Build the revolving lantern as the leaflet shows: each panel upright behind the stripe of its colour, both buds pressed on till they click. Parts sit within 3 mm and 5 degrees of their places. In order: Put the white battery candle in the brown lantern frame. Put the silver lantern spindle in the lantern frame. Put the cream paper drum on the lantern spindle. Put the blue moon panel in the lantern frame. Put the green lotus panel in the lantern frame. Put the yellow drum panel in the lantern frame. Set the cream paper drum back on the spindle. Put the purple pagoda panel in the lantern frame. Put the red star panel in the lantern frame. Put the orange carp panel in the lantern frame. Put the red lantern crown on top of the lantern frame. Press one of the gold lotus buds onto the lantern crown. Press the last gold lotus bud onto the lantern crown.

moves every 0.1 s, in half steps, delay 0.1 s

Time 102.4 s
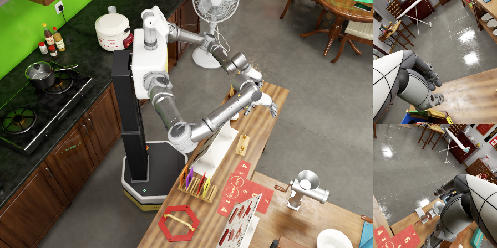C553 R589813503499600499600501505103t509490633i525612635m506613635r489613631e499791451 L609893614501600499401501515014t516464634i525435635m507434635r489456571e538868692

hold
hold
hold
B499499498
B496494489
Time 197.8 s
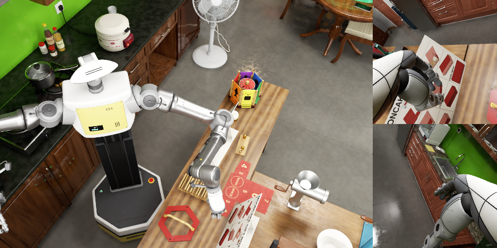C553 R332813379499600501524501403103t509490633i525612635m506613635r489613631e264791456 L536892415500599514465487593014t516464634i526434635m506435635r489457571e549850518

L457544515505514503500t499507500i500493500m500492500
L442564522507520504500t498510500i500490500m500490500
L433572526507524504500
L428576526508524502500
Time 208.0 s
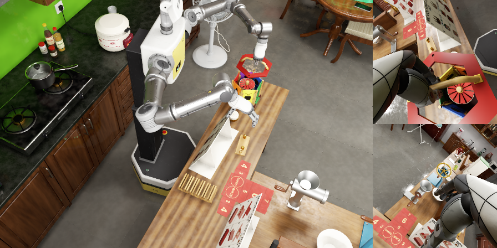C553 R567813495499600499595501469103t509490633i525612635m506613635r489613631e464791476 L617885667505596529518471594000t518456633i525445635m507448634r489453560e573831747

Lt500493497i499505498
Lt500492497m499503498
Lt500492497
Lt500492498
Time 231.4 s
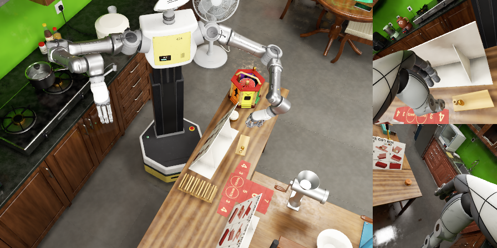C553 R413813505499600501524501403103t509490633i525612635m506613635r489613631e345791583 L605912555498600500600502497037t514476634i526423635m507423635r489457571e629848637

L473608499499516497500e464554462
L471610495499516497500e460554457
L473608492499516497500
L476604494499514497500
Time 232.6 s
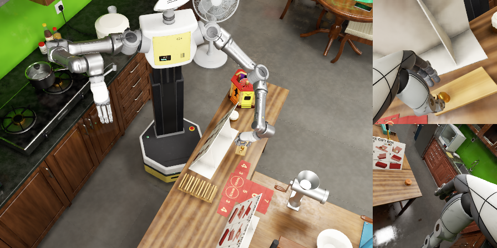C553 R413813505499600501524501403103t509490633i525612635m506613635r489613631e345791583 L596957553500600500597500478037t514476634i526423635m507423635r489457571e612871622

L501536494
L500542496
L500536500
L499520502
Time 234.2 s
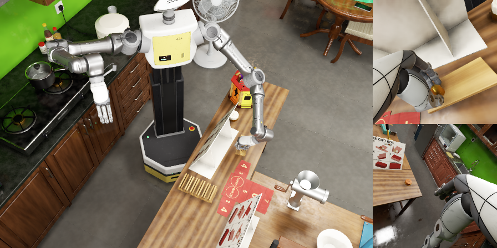C553 R413813505499600501524501403103t509490633i525612635m506613635r489613631e345791583 L596966552500600500597500478018t516466634i526431635m507433636r489457571e607875618

Lt500501500i500505500m500501499
Lt500496499i500501500m500503499
Lt501488496i499503498m500506497r500499498
Lt502482494i499506497m499508496r500500497
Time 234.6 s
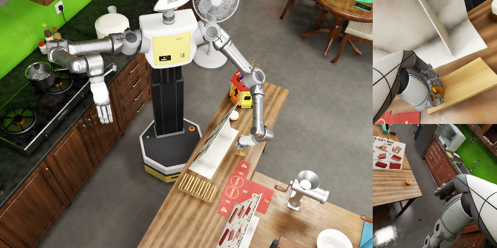C553 R413813505499600501524501403103t509490633i525612635m506613635r489613631e345791583 L596966552500600500597500478014t516466635i526435636m507436635r489457571e607875618

Lt501484495m499508497r500500497
L501494503t501486496i498508498r500500497
L500474504t501487496m500506498r500500497
L500450504t501487496r500500497
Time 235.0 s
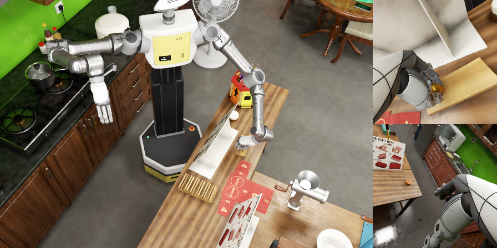C553 R413813505499600501524501403103t509490633i525612635m506613635r489613631e345791583 L596966552500600500597500478010t517462634i526433635m506438635r489456568e607875618

L500424504t500490497i499507498m500504498r500500497e537464516
L500404504t500488496i499508497m500505498r500499497
L501392503t501486495i498509497m500506497r500499497
L498388503502498501500t501484495i498510497m500507497r500499497
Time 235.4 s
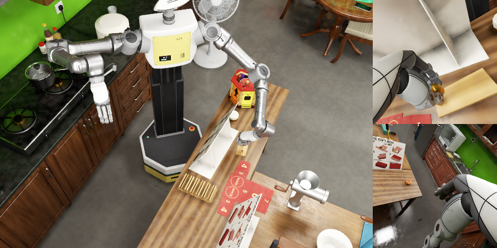C553 R413813505499600501524501403103t509490633i525612635m506613635r489613631e345791583 L596952552501600499597499478010t517462634i526434635m506438635r489456564e615868624

L491388504502494501500t501484495r500499498
L481388505502490501500t501484495r500499499
L470392509502484501500t500484495r500498499
L461394508501478503500t500484495
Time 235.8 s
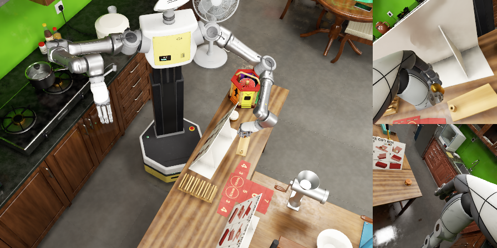C553 R413814505499600501524501403103t509490633i525612635m506613635r489613631e345791583 L594929553501600500598499481010t517462634i526434635m506438635r489455561e623859629

L456394510501476503500t500485495e527454522
L453394511501476503500t500485494
L449396510499472502500t500485494
L441404511499470502500t500485494
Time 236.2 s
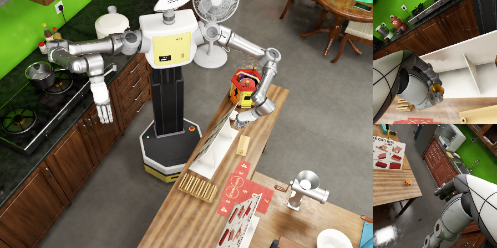C553 R413814505499600501524501403103t509490633i525612635m506613635r489613631e345791583 L586907555501600500600499497010t517462634i526434635m506438635r489453560e629849635

L434430512501466503500t500485495m500506497
L433454513501466503500t500485495
L456478510501476503500t500485495i498510496
Lt500485495
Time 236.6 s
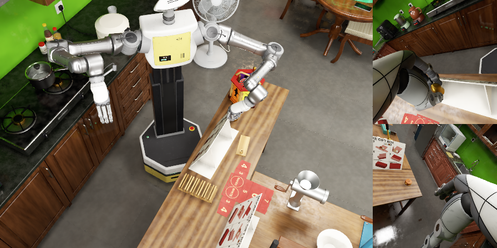C553 R413813505499600501524501403103t509490633i525612635m506613635r489613631e345791583 L573892557502600501598498520009t517462633i526434635m507438635r489453560e631843639

Lt499487496i498509497m500505498
Lt499490497i498507498m500503499
Lt499490497
Lt499490497
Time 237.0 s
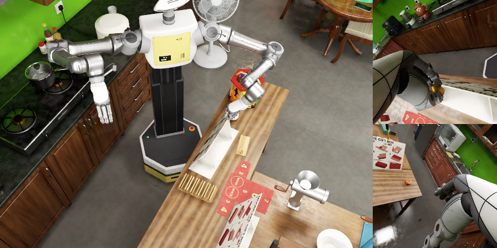C553 R413814505499600501524501403103t509490633i525612635m506613635r489613631e345791583 L571891557501600501597499525010t516462634i526434635m507438635r489453560e632843639

L498498503t499490497 B500500502
Lt499490497 B499500511
Lt499490497 B497499524
Lt499490497 B495498538
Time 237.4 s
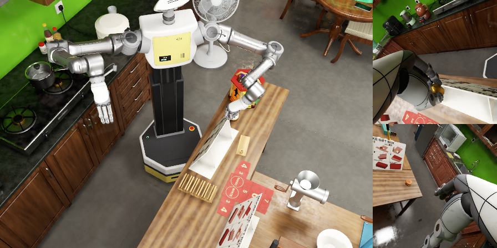C553 R414813504499600501525501403103t509490633i525612635m506613635r489613631e346791582 L572891558501600501597499526010t516462634i525434635m507438635r489453560e632843641

Lt499490497 B494498549
Lt499490497 B494498560
Lt499490497 B493498568
Lt498490497 B492497575
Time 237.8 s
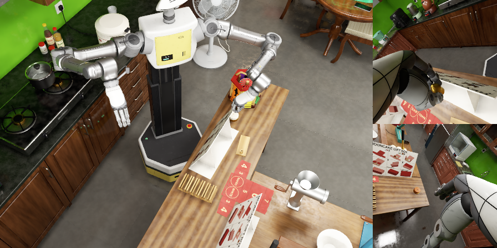C553 R435813500499600500537501407103t509490633i525612635m506613635r489613631e356791567 L584891574500600501592499538010t516462634i525434635m507438635r489453560e632843664

Lt498490497 B491497578
Lt498490497 B491497580
Lt498490497 B491497579
Lt498490497 B492497576
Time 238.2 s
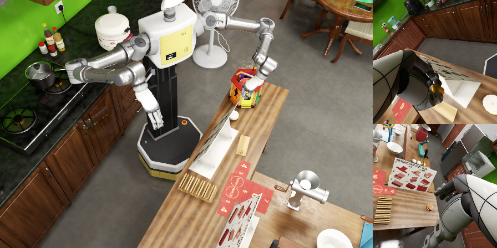C553 R471814497499600500557501418103t509490633i525612635m506613635r489613631e379791545 L599891602500600501582499558010t516462634i525434635m507438635r489453560e626843701

Lt498490497 B492497570
Lt498490497 B493498563
Lt498490497 B494498553
Lt498490497 B496499541
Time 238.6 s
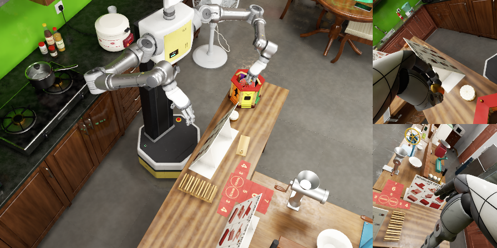C553 R503813502499600500573501431103t509490633i525612635m506613635r489613631e403791530 L607891631500600501568500573010t516462634i525434635m507438635r489453560e613843734

Lt498490497 B497499529
Lt498490497 B498500515
Lt498490497
Lt498490497
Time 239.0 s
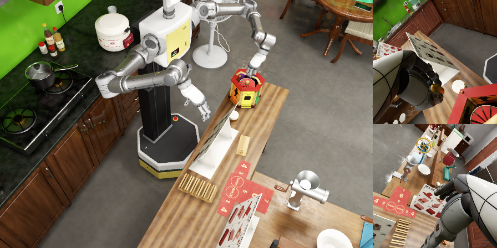C553 R517813507499600500578501438103t509490633i525612635m506613635r489613631e415791526 L609891644500600501561500579010t516462634i525434635m507438635r489453560e606843747

Lt497490497
Lt497490497
Lt497490497
Lt497490497
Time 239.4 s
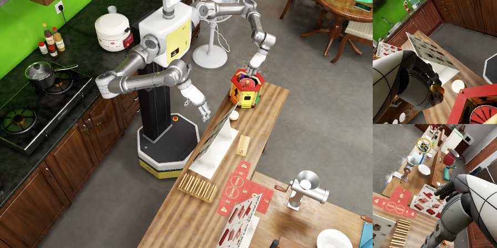C553 R516814506499600500578501438103t509490633i525612635m506613635r489613631e415791526 L609891644500600501561499579010t516462634i525434635m507438635r489453560e606843747

Lt497490497
Lt497490497
Lt497490497
Lt497490497
L494504502500498500500t497490497
L483520501498490501500t497490497
L470542500494482502500t497490497
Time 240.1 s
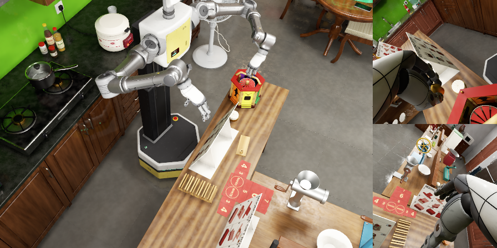C553 R516813506499600500578501438103t509490633i525612635m506613635r489613631e415791526 L608892644500600501561499579010t516463634i525434635m507438635r489453560e606843747

L461562501493478503500t497489496i499508497
L463572500494478501500t497489496
L472574501496486500500t497487496i499509497m500504498
L485568500498492501500t497485495m500505498
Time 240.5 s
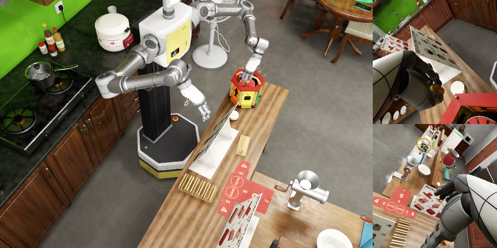C553 R516813506499600500578501438103t509490633i525612635m506613635r489613631e415791526 L602903644498600498549503587010t516462634i526434635m507438635r489453560e601850752

L492556501t497484495i498509497
L496540502t497484495i498510497m500506498
L497522503497500499500t497485495
Lt497485494m500506497
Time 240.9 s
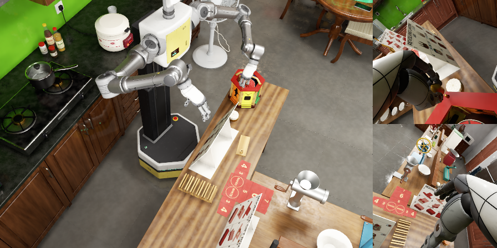C553 R516814506499600500578501438103t509490633i525612635m506613635r489613631e415791526 L600915643498600497546504589009t517462634i526434635m507438635r489453560e598857752

Lt497485495
Lt497485494
Lt496490497i498508498m500503499
L498504501497500499500t496490497
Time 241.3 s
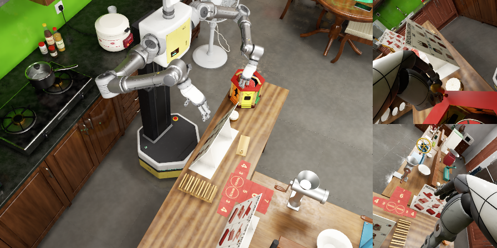C553 R516813507499600500578501438103t509490633i525612635m506613635r489613631e415791526 L600916644498600496546505589009t517462634i526435635m507438635r489453560e597858752

L499508503495500498500t496490497
L497510503493500499500t496489496i498507497
L498508505t496489496
L499508503t496489496
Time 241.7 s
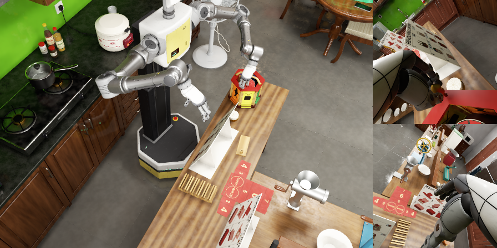C553 R516814506499600500578501438103t509490633i525612635m506613635r489613631e415791526 L600918644499600493546507588010t516463634i526435635m507438636r489453560e596859753

L498508501t496489497
L498508501t496489497
L498506501t496489497
L499506503t496489497
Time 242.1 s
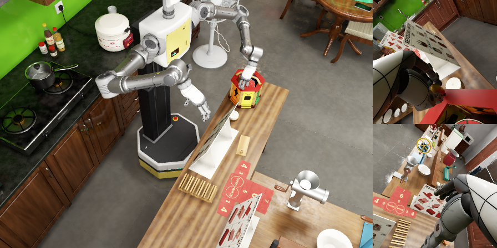C553 R516813506499600500578501438103t509490633i525612635m506613635r489613631e415791526 L600920644499600492546507588010t516463634i526435635m507438636r489453560e595860753

L499508503t496489497
L499510503t496489497
L497512503t496489496
L497510503t496489496
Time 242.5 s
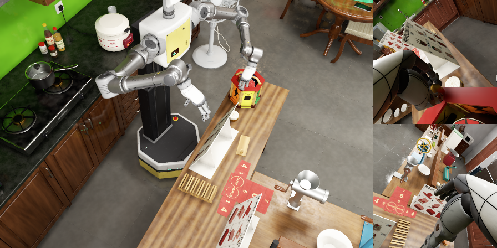C553 R516813507499600500578501438103t509490633i525612635m506613635r489613631e415791526 L600922644499600492546507588010t516463634i526435635m507438636r489453560e595861753

L498510501t496489496
L498508501t496487496i498508498m500504498
L499498503t497485495i498509497m500505498
Lt497485495
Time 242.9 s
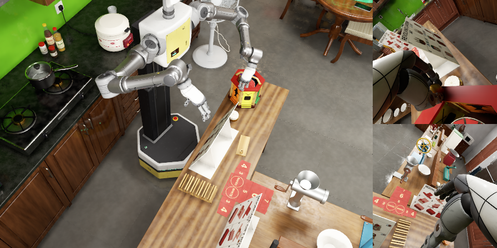C553 R516813506499600500578501438103t509490633i525612635m506613635r489613631e415791526 L600923644499600492546507588010t516463634i526435635m507438635r489453560e594861753

Lt497485495
Lt497485495
Lt496485495
Lt496485495
L496498502t497487496i499508498
Lt499495499i499503499m500502499
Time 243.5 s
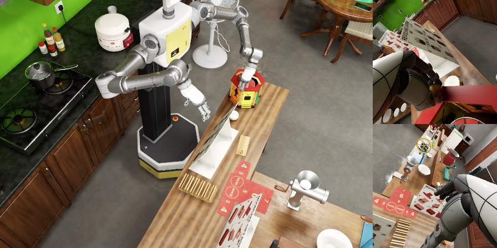C553 R516813506499600500578501438103t509490633i525612635m506613635r489613631e415791526 L600923644499600492546507588010t516462634i526435635m507438636r489453560e595861753

Lt500501500i500499500m500499500
hold
Li500499500m500499500
Lt500500499i500499500m500499500
Lt500502500i500498500m500497500
L499498503t499506500i500494500m500492500r500501502
Lt498511500i500491500m500485499r500502506
Lt498512500i500489500m500485499r500503507
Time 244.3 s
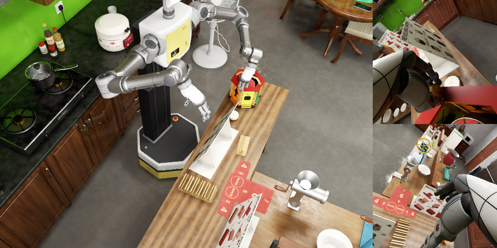C553 R516813506499600500578501438103t509490633i525612635m506613635r489613631e415791526 L600923644499600492546507588019t516467634i526430635m507433636r489453561e594861753

Lt498511500i500489500m500489499r500502507
Lt498510500i500489500m500492500r500501505
Lt498511500i500489500m500491500
Lt498511500i500489500m500490500r500500502
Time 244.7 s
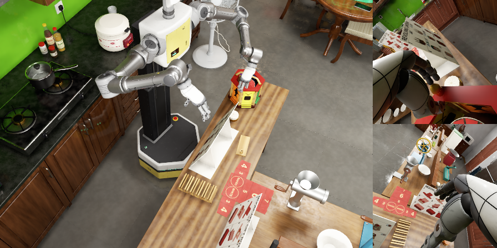C553 R516813506499600500578501438103t509490633i525612635m506613635r489613631e415791526 L600923644499600492546507588048t513481634i526416635m507417635r489456569e595861753

Lt498511500i500489500m500490500
Lt498511500i500489500m500490500
Lt498511500i500489500m500489500
Lt498510500i499490500m500489500
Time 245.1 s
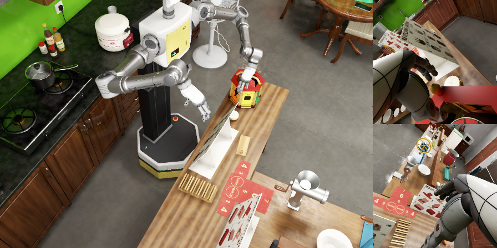C553 R516813506499600500578501438103t509490633i525612635m506613635r489613631e415791526 L600923644499600492546507588076t511495634i526401635m507404635r489457571e595861753

Lt498510499i499493500m500489500
Lt499508499i500496500m500491500
Li500496499
hold
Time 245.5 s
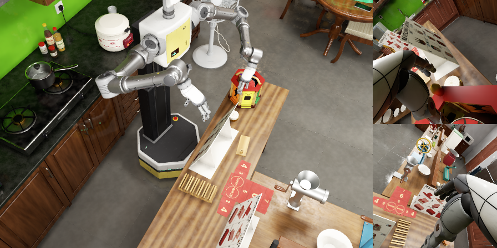C553 R516813506499600500578501438103t509490633i525612635m506613635r489613631e415791526 L600923644499600492546507588103t509509633i525390635m507390635r489456571e595861753

hold
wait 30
L498498501
L498496501
L498478501
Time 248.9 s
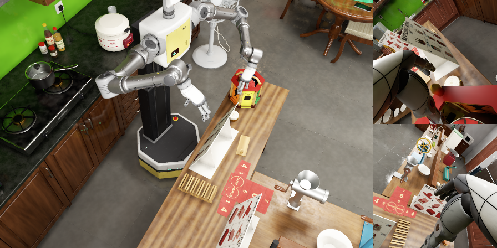C553 R516813506499600500578501438103t509490633i525612635m506613635r489613631e415791526 L600923644499600492546507588104t509510633i525387634m507388635r489456571e595861753

L501456502
L498430505
L491410510
L484400529
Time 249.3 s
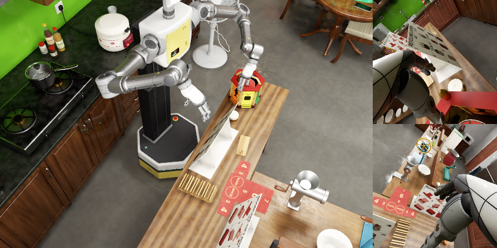C553 R516814506499600500578501438103t509490633i525612635m506613635r489613631e415791526 L600912644499600492546507589104t509510633i525387634m507388635r489456571e596857754

L479406548
L475426558
L475448558
L482472540
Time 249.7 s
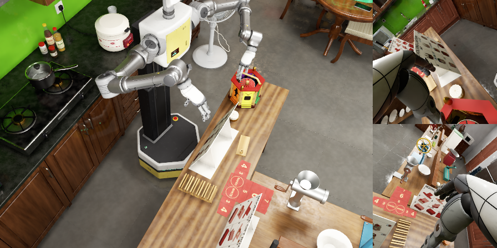C553 R516813506499600500578501438103t509490633i525612635m506613635r489613631e415791526 L595895653500600492546507589104t509510633i525387634m507388635r489456571e596841763

hold
L497498503
hold
L498498501
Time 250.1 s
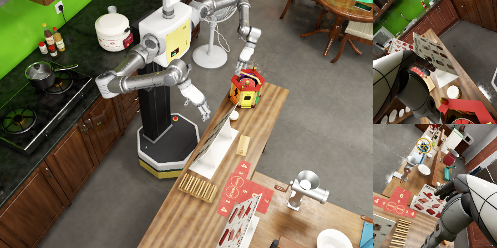C553 R516814506499600500578501438103t509490633i525612635m506613635r489613631e415791526 L594893657499600492546507588104t509510633i525387634m507388635r489456571e594835768

hold
hold
hold
hold
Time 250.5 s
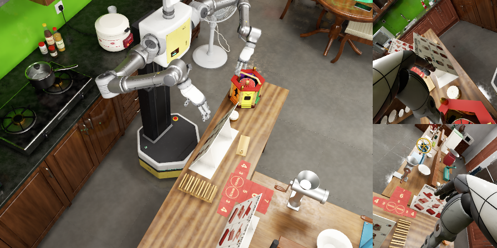C553 R516813507499600500578501438103t509490633i525612635m506613635r489613631e415791526 L594893657499600492546507588104t509510633i525387634m507388635r489456571e594835768

hold
hold
hold
hold
hold
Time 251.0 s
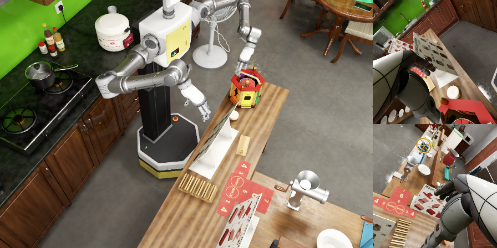C553 R516814506499600500578501438103t509490633i525612635m506613635r489613631e415791526 L594893657499600492546507588104t509510633i525387634m507388635r489456571e594835768

hold
hold
hold
hold
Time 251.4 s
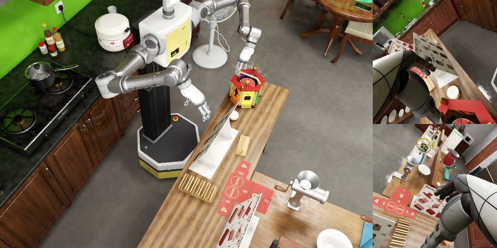C553 R516813506499600500578501438103t509490633i525612635m506613635r489613631e415791526 L594893657499600492546507588104t509510633i525387634m507388635r489456571e594835768

done
